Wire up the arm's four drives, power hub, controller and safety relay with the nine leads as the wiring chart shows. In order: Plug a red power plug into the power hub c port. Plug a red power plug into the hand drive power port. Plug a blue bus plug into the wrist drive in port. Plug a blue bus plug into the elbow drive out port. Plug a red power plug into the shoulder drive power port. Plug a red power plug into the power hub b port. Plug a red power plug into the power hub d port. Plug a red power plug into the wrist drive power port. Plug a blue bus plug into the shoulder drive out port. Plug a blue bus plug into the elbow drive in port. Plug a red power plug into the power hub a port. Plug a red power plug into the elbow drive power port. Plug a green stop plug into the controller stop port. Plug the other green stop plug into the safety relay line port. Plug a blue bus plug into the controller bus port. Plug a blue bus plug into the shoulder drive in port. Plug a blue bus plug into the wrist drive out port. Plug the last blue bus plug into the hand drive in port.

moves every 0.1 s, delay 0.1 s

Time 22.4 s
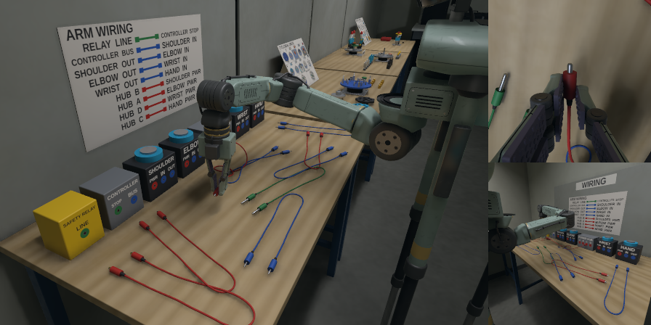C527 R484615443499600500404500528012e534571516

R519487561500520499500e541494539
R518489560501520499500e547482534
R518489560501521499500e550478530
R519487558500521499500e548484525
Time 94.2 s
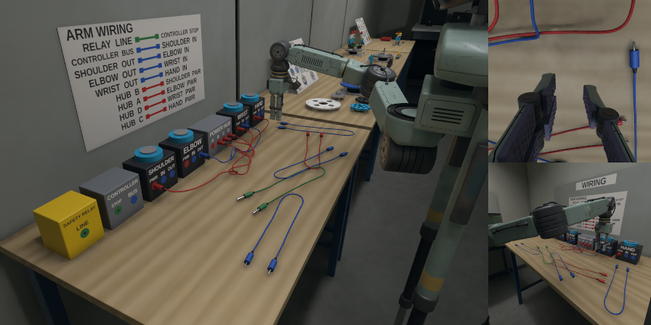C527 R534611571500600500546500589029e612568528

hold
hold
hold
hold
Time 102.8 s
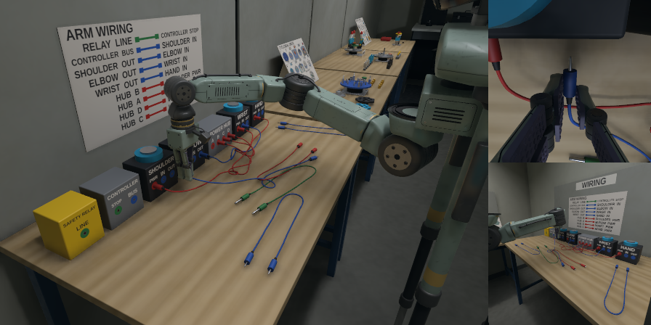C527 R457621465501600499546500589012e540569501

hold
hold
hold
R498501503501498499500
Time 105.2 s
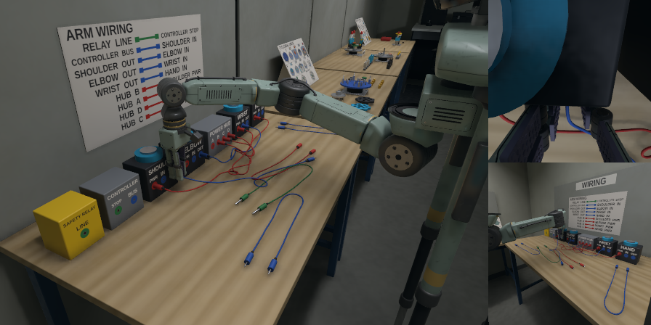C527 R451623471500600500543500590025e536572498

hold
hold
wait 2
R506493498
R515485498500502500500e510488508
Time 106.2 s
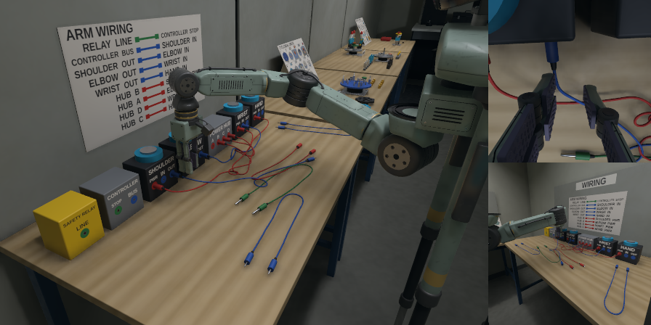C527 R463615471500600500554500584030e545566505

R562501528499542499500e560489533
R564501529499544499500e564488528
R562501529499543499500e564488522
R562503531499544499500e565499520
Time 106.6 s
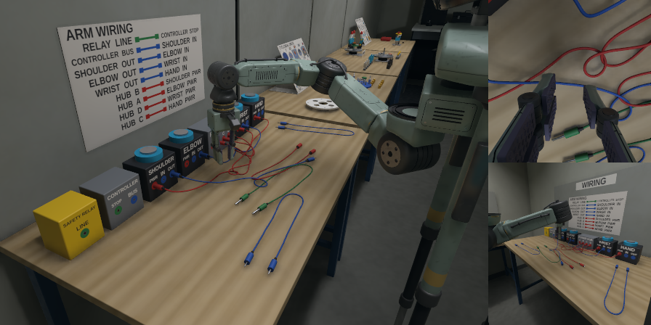C527 R488613482499600500591501541030e570560519

R559504530499543499500e562508517
R559506529499544499500
R560504528500544499500
R562502528500544499500
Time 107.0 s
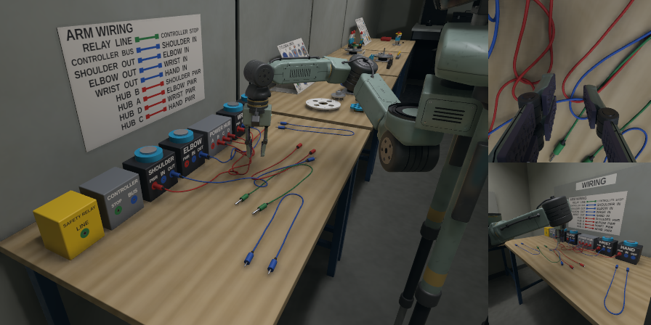C527 R513615494499600500598501481030e597561526

R561501529499542499500e570492488
R561502531499540499500e571493482
R560507531500532499500
R557511529500523499500
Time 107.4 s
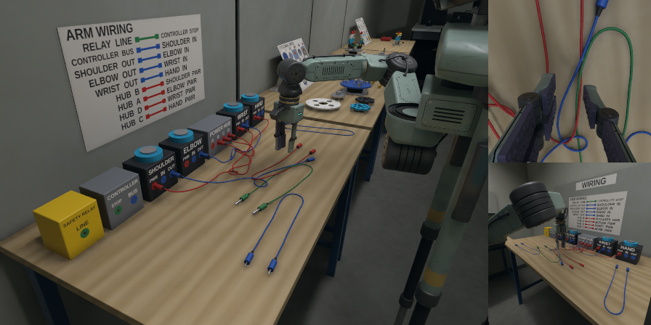C527 R538616506499600500570501428030e627558522

R544511521500512499500
R529508513
R514504506
hold
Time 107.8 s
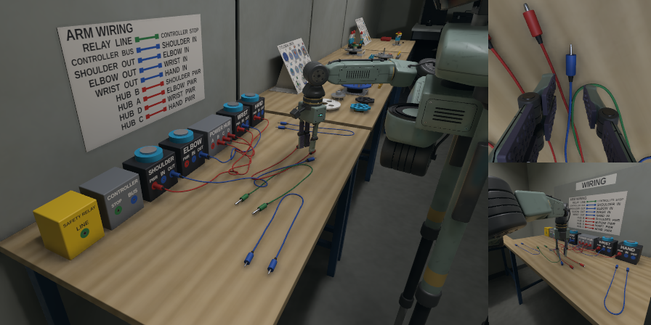C527 R557620515499600500553500415030e647562515

hold
hold
R500508500
R500516500
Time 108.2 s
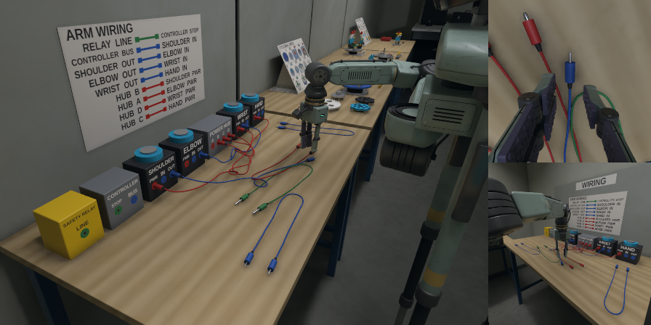C527 R558620515500600500553500415030e648562515

R500522499
R499523498e499507503
R499519498e498503502
R499513498e498503502
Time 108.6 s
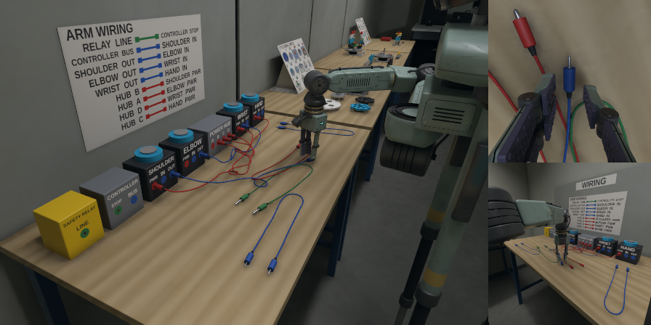C527 R558628515500600500553500415030e648566516

R499505499
hold
hold
R500500500
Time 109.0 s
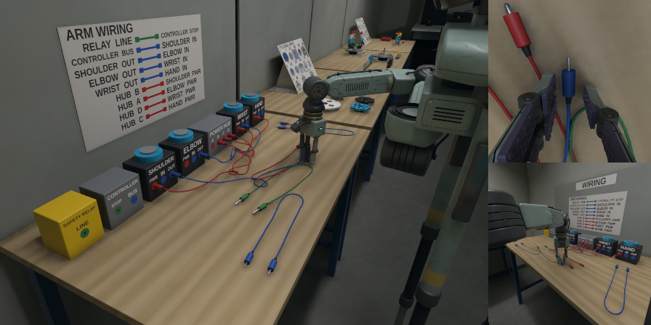C527 R557631514500600500553500415030e647566517

hold
hold
hold
R500501500499501500500
R500502501
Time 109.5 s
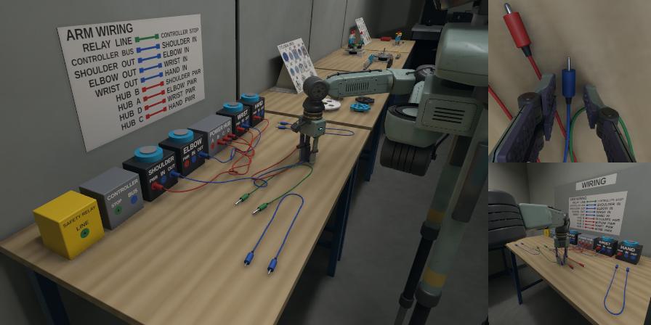C527 R557631514500600500553500415030e647566517

hold
hold
hold
R501501501500500500470
hold
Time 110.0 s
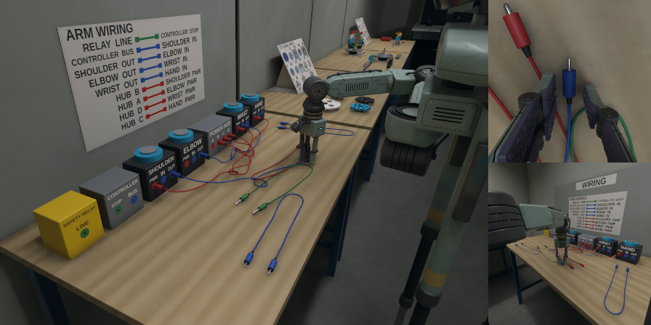C527 R557632515500600500552500415029e647567517

hold
hold
R500501499
hold
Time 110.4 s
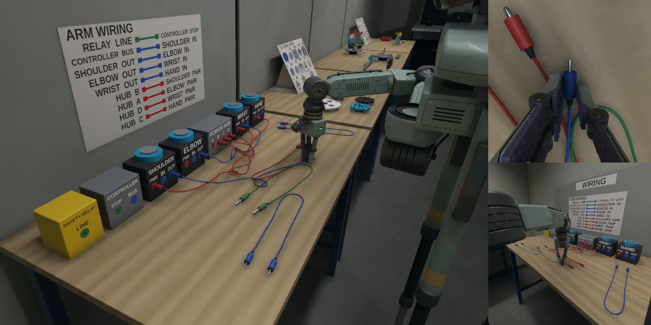C527 R557632515500600500552500415013e648567517

hold
hold
hold
R500501500
hold
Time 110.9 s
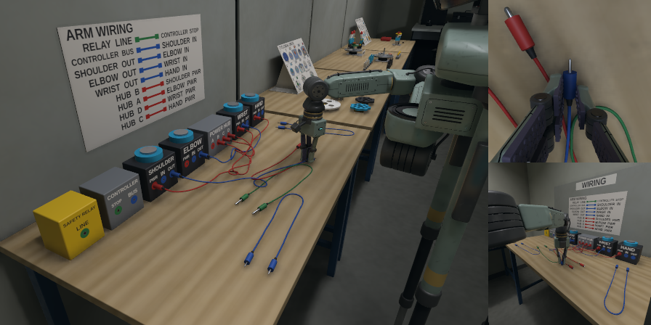C527 R557632515500600500552500415012e648567517

hold
R500491500
R499480500500499500500
R490465498501492500500
R477458494500484500500
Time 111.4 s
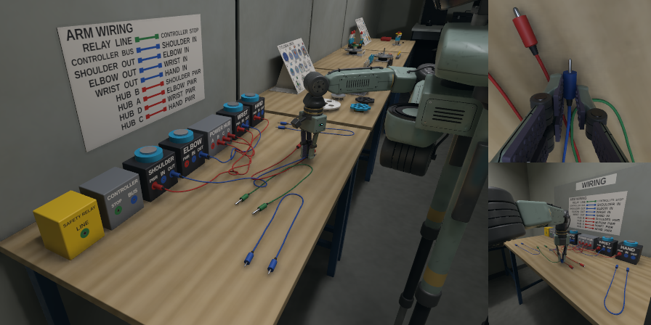C527 R557626515500600500554500416012e648565516

R461463488500471500500e458486515
R450476483500462500500e445491519
R443484480500457500500
R441489479500456500500
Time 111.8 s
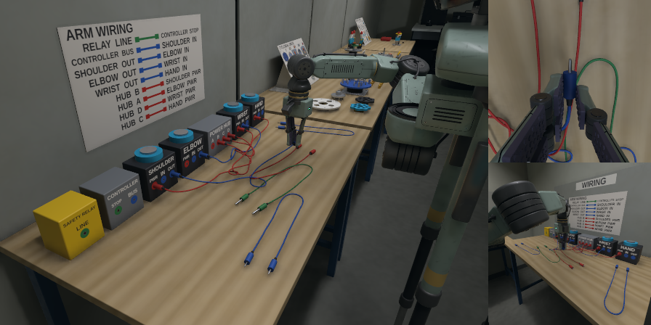C527 R540613509500600500584500446012e633560521

R441493479500455500500
R443497480500456501500e435507507
R444503482500457501500e440510503
R443508483500456501500e439513499
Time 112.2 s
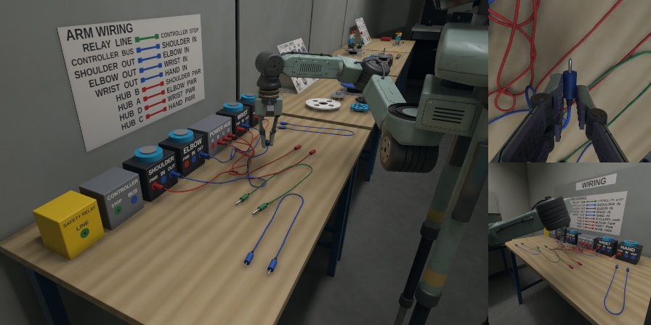C527 R516610501501600500600499507012e604562527

R442512481500456501500e439515495
R444513480500457501500e442514490
R442512482501458502500e444514486
R440512486501460502500e443513481
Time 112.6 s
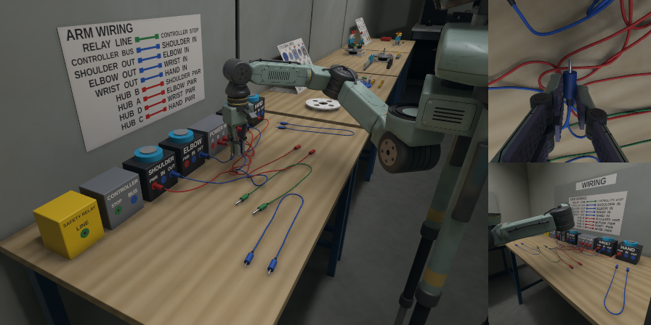C527 R493615493501600499576500565012e579568525

R448514496500471501500e455511482
R457517505500482501500e467512485
R470515510501492502500e479509490
R482511509e490506495
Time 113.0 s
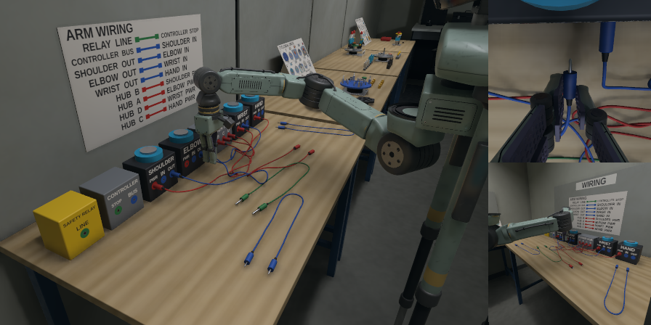C527 R472621491501600499547500588012e558573517

R491505506
hold
hold
hold
R498499501499499500500
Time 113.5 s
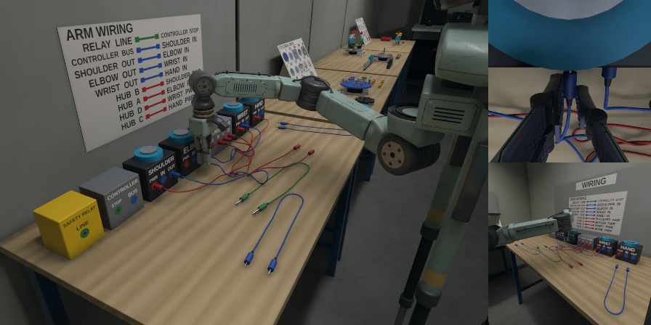C527 R469623493500600500546500589012e555575516

R496498501499498500500
R495498502
R495499502500499500500
R494500503
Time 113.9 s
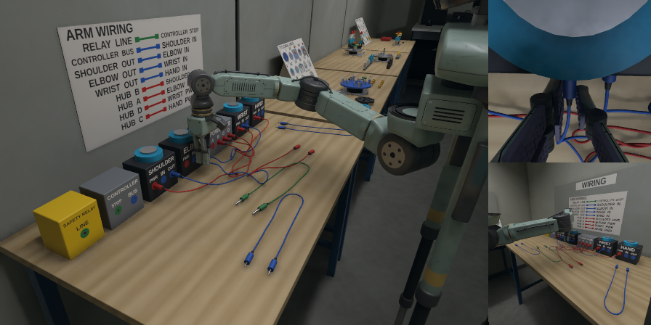C527 R467622493500600499545501589012e554575515

R493501504
R492500505
R491499505
R491499505501500502500
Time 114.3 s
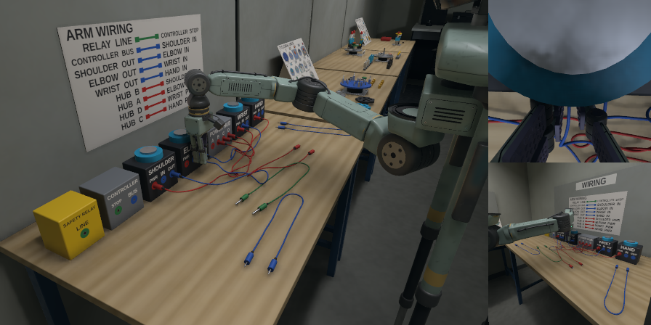C527 R465622495501600499544501590012e552575513

R491499506502500503500
R492499505
hold
R498499501501501502500
